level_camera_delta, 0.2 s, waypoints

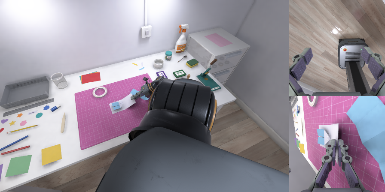R -74 747 573, -79 61 -7, 58 77 26, 3. L -525 665 -91, 0 100 0, 39 0 92, 106. Camera 789, 0 78 62, 100 0 0

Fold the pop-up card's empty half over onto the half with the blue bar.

R482473492510500477497 L500499500500500500500
